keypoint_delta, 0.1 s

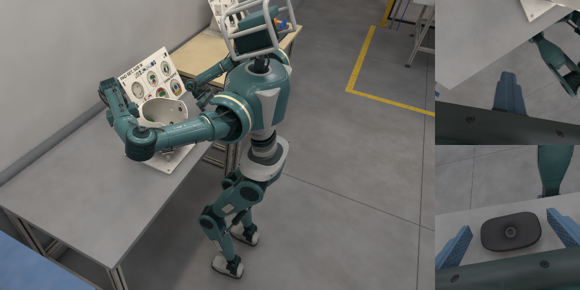R 45 1099 1466, 71 63 -31, -39 0 -92, 110. L -290 831 945, 25 97 -6, 92 -22 31, 0. Base. Camera 1151, 3 68 74, 100 -4 0

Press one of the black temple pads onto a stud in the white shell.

R499513498501497503503500503 L500500500 B500500500
